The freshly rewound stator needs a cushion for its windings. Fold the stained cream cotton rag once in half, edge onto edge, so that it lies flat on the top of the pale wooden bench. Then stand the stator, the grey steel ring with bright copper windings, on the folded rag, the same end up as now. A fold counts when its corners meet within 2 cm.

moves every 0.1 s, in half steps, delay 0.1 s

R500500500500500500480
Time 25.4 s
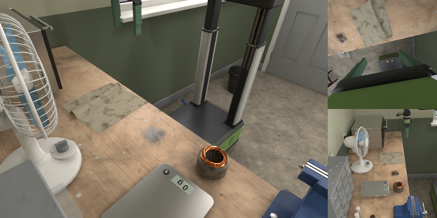C537 R467560450500600500430500572110e484493468

R498500482500498500500
R498500453500496500460
R494500413500492500460
R491500374500488500460
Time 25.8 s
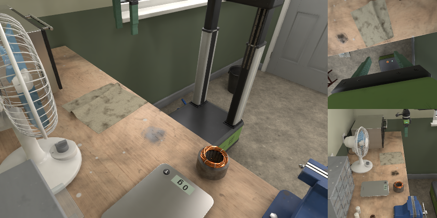C537 R467560446500600500430500571072e483493466

R490500348500486500461
R488500335500484500500
R490500350498486500500
R493500376498488500500
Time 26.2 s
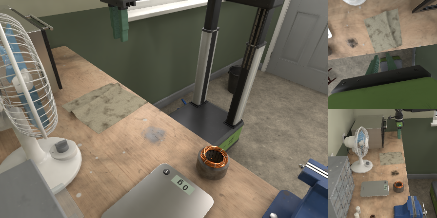C537 R465560423500600501424499565026e480493446

R496500417498492500500
R497500455
hold
hold
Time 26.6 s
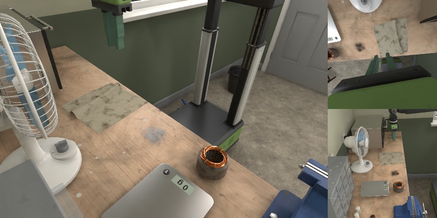C537 R464560409500600501422500562026e478493430

hold
hold
R500506500e502506500
R500518500e502518500
R500532500e502532500
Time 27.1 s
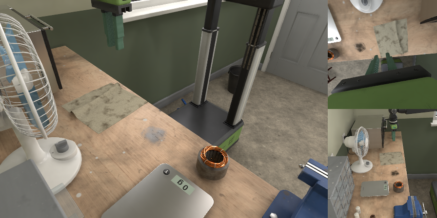C537 R464560409500600500422500562026e478493430

R500546500e502546500
R500560500e500554500
R500572500e500558500
R500574500e500560500
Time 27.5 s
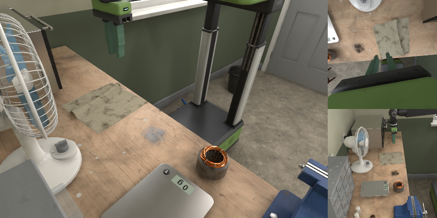C537 R464567409500600500422500562026e478499430

R500576500e500560500
R500574500e500560500
R500572500e500560500
R500574500e500560500
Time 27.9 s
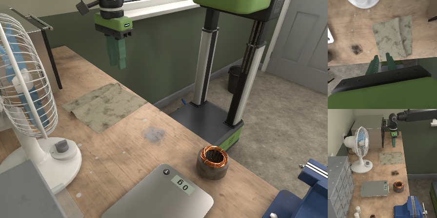C537 R464577409500600500422500562026e478509430

R500574500e500560500
R500576500e500560500
R500574500e500560500
R500574500e500560500
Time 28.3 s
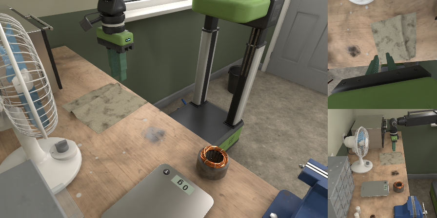C537 R464587409500600500422500562026e478519430

R500574500e500560500
R500574500e500560500
R500574500e500560500
R498570500e500560500
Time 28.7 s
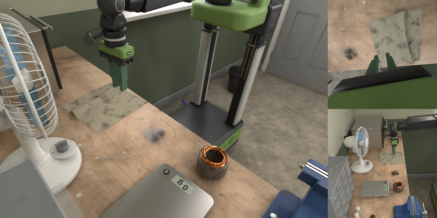C537 R464597409500600500422500562026e478529430

R498564500e500560500
R500552500e500552500
R500534500e502534500
hold
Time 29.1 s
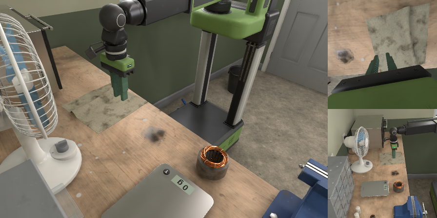C537 R464607409500600500422500562026e478539430

hold
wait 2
R500504500
R500518500e500518500
R500536500e500536500
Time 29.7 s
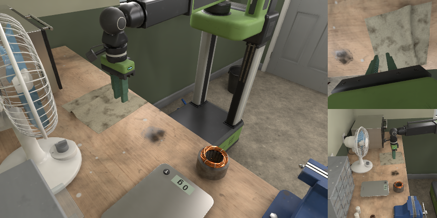C537 R464608409500600500422500562026e478541430

R500554500e500550500
R500564500e500558500
R500560500e500560500
R500548500e500548500
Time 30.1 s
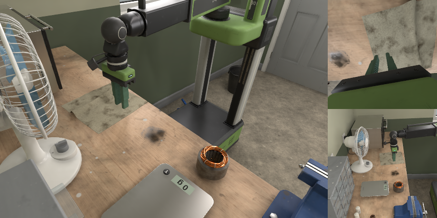C537 R464616409500600500422500562026e478547430

hold
hold
hold
hold
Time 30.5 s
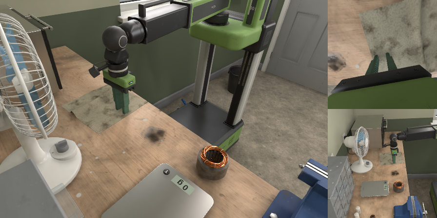C537 R464620409500600500422500562026e478553430

hold
hold
R500502500
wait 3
R503500494
R507500489
R512500481
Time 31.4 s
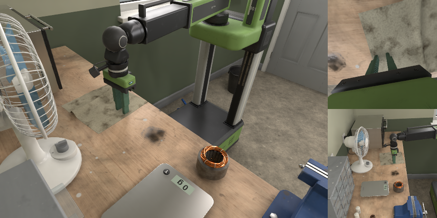C537 R464621409500600500422500562026e478554430

R515500478
R515500478
R512500481502500498500
R508498487513500490500
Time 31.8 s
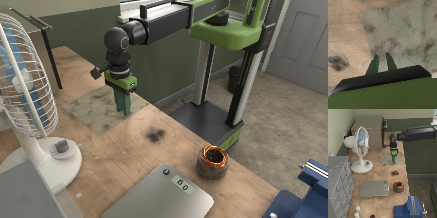C537 R466621406500600500421500562026e480554427

R505494493524500481500
R502488496533500474500
R502482500538500472500
R511480509533500476500
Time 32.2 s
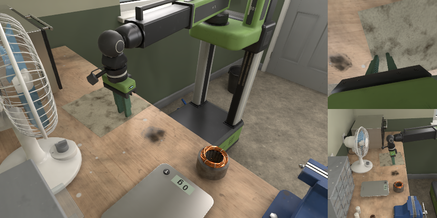C537 R467620405508599510422500562026e476554419

R526480521524500481500
R548488538516500488500
R564492550
R570496553
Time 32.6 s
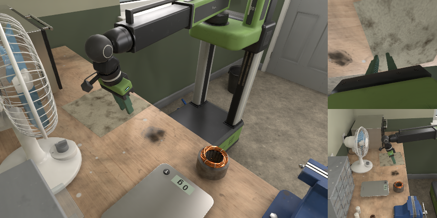C537 R471617407519595525421500562026e471554412

R563498546
R543498531
hold
hold
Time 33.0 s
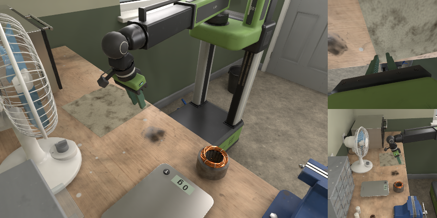C537 R481617415520595526421500562026e480554419

hold
hold
R509500507
R518500514500502500500
R526502517498502502500
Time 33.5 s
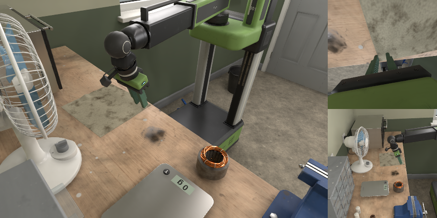C537 R482617416520594526421500562026e481554420

R524504517496502503500
R519510512489502509500
R509516507480502516500
R505518505473502521500
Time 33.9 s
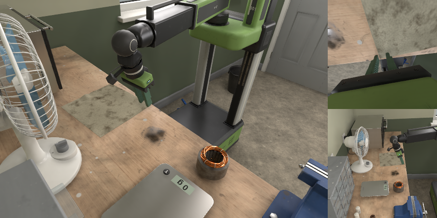C537 R486617418519595524422500563026e486554424

R502518502469500524500
R500512500469500524500
R500508500471500523500
R500502500480500516500
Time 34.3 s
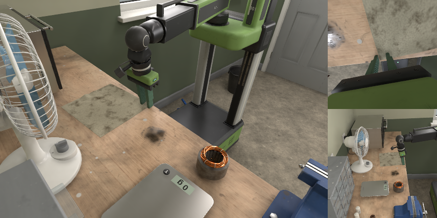C537 R486620419507599509423500563026e494554435

hold
hold
hold
hold
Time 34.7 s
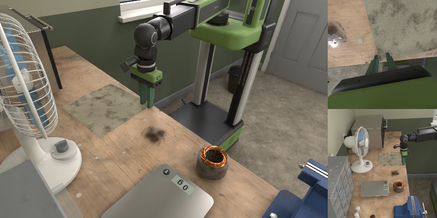C537 R486621419500600500423500563026e499554440

R500502500
hold
hold
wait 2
R498502500500500500494
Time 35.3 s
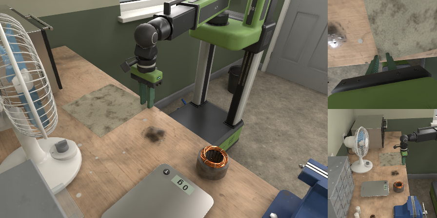C537 R486621419500600500422500563026e499554440

R496502502500500500490
R494502503
R494502503498500498492
R491502505
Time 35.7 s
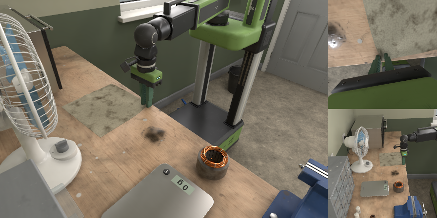C537 R486621419499600500422499563015e499554440

R494502503
R491502505500500500500
R489502507500500500495
hold
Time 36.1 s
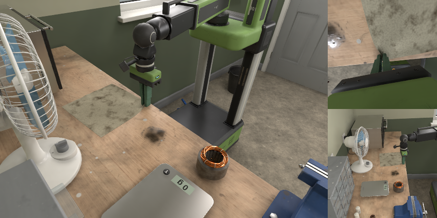C537 R485621420500600500422500563006e497554441

hold
hold
hold
R496500502488500486500
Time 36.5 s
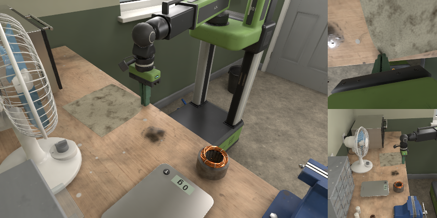C537 R485621420500600500422500563003e497554442

R494494501477500471500
R494486503467500458500
R494476503463500453500
R492466503465500457500
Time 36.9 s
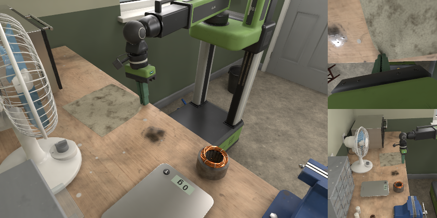C537 R484620421515598488424519562002e490554447

R487460506468500462500
R471464511475500471500
R456472517483500478500
R439482525490500487500
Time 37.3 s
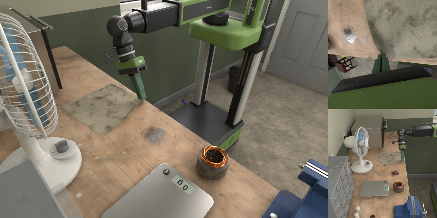C537 R481614422533590473430543557002e477554458

R428490532
R421496535
R421498539
R424500543
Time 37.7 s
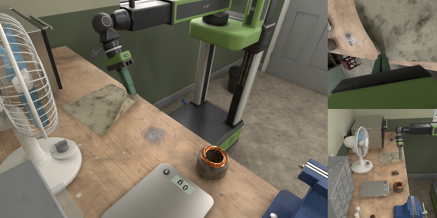C537 R470613427537588470432548555002e465554464

R428500550
R435500557
R438500563
R443500568
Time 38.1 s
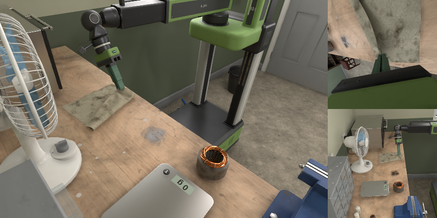C537 R459613435537588469432548555002e454554470

R445502570
R447506572504500502500
R451510571507500507500
R459520559514500516500
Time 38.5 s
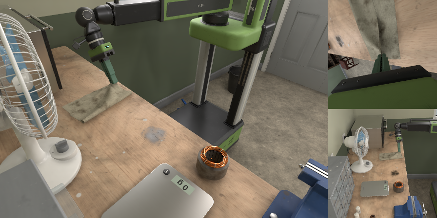C537 R450613446537588470432547555002e447554479

R473528541519500524500
R485532522523500529500
R493530509523500529500
R498520504517500522500
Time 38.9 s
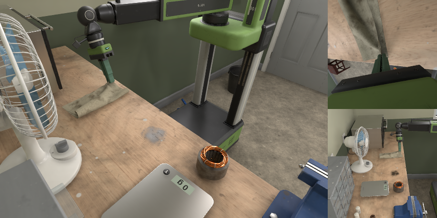C537 R446617452526594479427533559002e448554482

hold
hold
hold
hold
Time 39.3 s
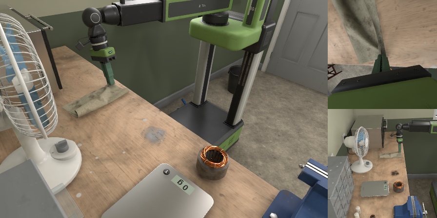C537 R446619453519597485425524561002e453554478

R500500500500500500520
hold
hold
hold
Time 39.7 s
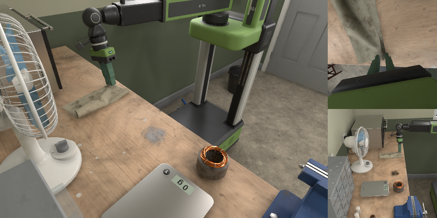C537 R446619453519597485425524561022e453554478

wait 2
R500494500
R500482500e498482500
R500464500e498464500
R500452500e498452500
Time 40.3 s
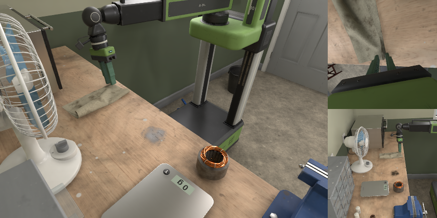C537 R446618453519597485425524561022e453553478

R500450500e498450500
R500462500e498462498
hold
hold
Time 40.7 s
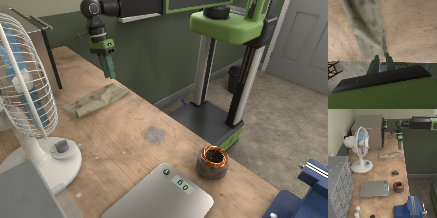C537 R446610453519597485425524561022e453546478

hold
hold
R485502474502498502500
R468504448505494507500
R445506409509492511500
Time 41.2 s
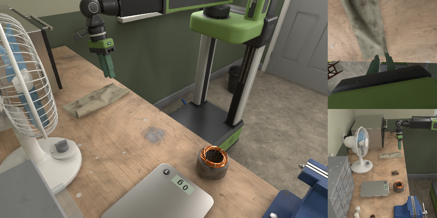C537 R445610451518597485424524561022e453545478

R430508383510490515500
R420508363512488518500
R415506357512488518500
R413506352512488520500
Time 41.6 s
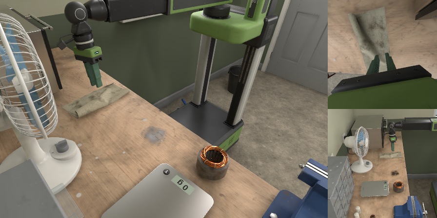C537 R434611433512599492419514557022e446545459

R417504357510488519500
R428502376508490517500
R445500405506492513500
R465500443
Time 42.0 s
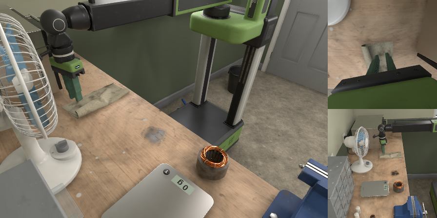C537 R421612412503600499415503553022e437545433

R483500472
hold
hold
hold
R500504500
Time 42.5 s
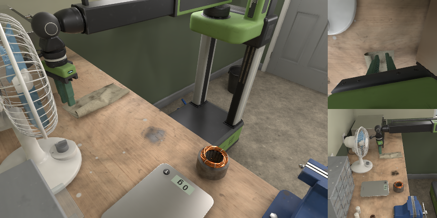C537 R418612407500600500414500552022e435545425

R500518500e502518500
R500534500e502534500
R500548500e502548500
R500548500e500548500
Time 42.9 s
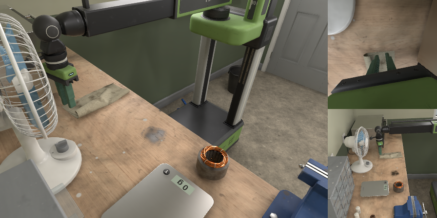C537 R418615407500600500414500552022e435547425

R500534500e500534500
hold
hold
hold
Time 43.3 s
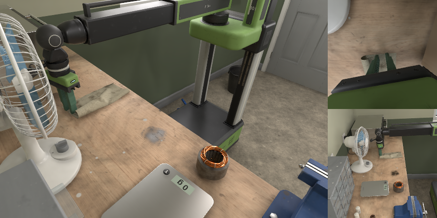C537 R418620407500600500414500552022e435553425

hold
hold
R500502500
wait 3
R500500500500500500495
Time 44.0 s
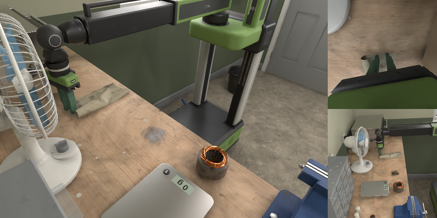C537 R418620407500600500414500552022e435554425

R500500498
R502500498502498500490
R504502497
R506502497502500500497
